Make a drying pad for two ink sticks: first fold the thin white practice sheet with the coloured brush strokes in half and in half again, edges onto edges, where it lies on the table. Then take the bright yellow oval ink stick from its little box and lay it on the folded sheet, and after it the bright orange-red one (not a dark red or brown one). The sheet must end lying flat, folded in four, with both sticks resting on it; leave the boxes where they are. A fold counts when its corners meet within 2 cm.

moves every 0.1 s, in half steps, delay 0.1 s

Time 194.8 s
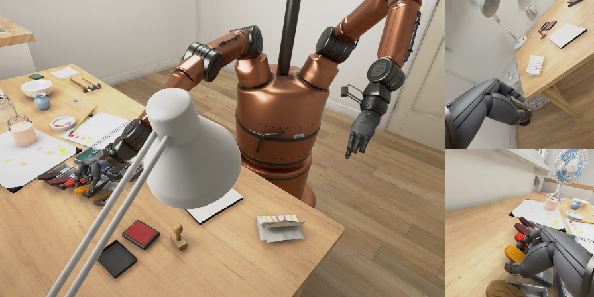C535 R413640397466578447415500553021t513516604i513563605m505537563r492534556e489577469 L589613411491599495548509587009t512476605i513445606m505464562r492466555e629523490

Rt500501500i500499500
Rt500505500i500496500
hold
Rt500504500i500496500
Rt500503500i500496500
Rt500503500i500496500
Rt500503500i500498500
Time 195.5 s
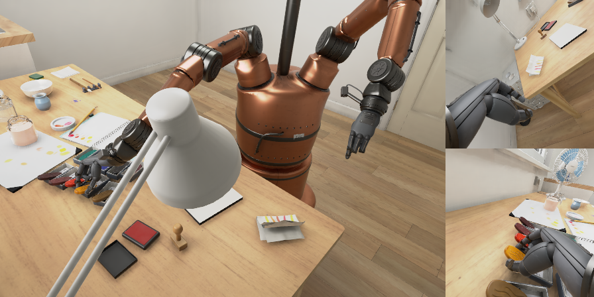C535 R413640397466578447415500553014t513521604i513558605m505537563r492534556e489577469 L589613411491599495548509587009t512476605i513445606m505464562r492466555e629523490

Rt500501500i500498500r500500499
Rt500505499i501493499m500500498r500500498
Rt500507498i501492498m500500497r500500497
Rt500509498i501491498
Rm500500497r500500498
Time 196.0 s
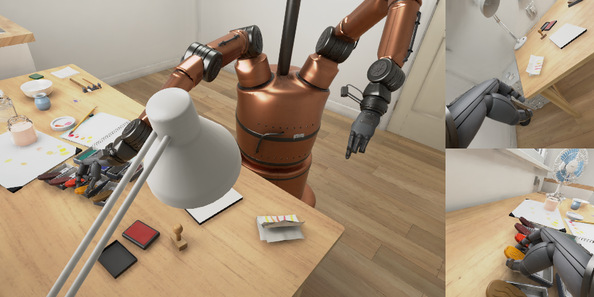C535 R413640397466578447415500553012t513522604i513556605m505537560r492534553e489577469 L589613411491599495548509587009t512476605i513445606m505464562r492466555e629523490

Rr500500498
Rm500500497r500500498
Rr500500498
hold
R501492503t501509498m500500498r500500498
R502484505
R504474506
